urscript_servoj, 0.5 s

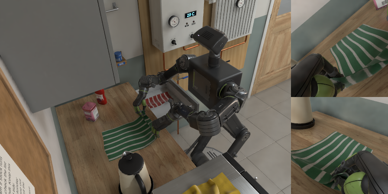R joints 18 42 -14 127 56 -74 37, 430 -154 985, -3 46 -89, 98 21 7, 0, tips 18 52 120, 25 58 126, 4 51 123, -13 49 122, -28 51 109. L joints 105 27 -119 130 34 -70 111, 430 32 987, 17 -10 -98, -97 18 -19, 0, tips 14 -48 122, 23 -52 126, 2 -48 126, -13 -47 121, -28 -49 109. Torso joints 461. Base. Camera 803 876 2002, -28 -73 -62, -90 43 -9
servoj([0.3116, 0.7358, -0.2464, 2.2136, 0.9735, -1.2936, 0.6428]) # right
rq_move(255) # right
set_thumb([0.018, 0.052, 0.120]) # right
set_index([0.025, 0.058, 0.126]) # right
set_middle([0.004, 0.051, 0.123]) # right
set_ring([-0.013, 0.049, 0.122]) # right
set_little([-0.028, 0.051, 0.109]) # right
servoj([1.8296, 0.4778, -2.0724, 2.2678, 0.6015, -1.2304, 1.9454]) # left
rq_move(255) # left
set_thumb([0.014, -0.048, 0.122]) # left
set_index([0.023, -0.052, 0.126]) # left
set_middle([0.002, -0.048, 0.126]) # left
set_ring([-0.013, -0.047, 0.121]) # left
set_little([-0.028, -0.049, 0.109]) # left
set_torso([0.461])
set_base([0.000, 0.000, 0.0000])

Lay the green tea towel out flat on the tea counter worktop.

servoj([0.2333, 0.7668, -0.2508, 2.2776, 0.9494, -1.3087, 0.6690]) # right
set_thumb([0.019, 0.071, 0.108]) # right
set_index([0.019, 0.036, 0.117]) # right
set_middle([0.004, 0.047, 0.120]) # right
set_little([-0.028, 0.052, 0.109]) # right
servoj([1.7949, 0.4556, -2.0922, 2.3080, 0.5982, -1.2589, 1.9840]) # left
set_thumb([0.020, -0.077, 0.106]) # left
set_index([0.019, -0.029, 0.116]) # left
set_middle([0.005, -0.038, 0.120]) # left
set_ring([-0.013, -0.047, 0.122]) # left
set_little([-0.027, -0.050, 0.109]) # left
set_torso([0.462])
set_base([0.000, 0.000, 0.0005])
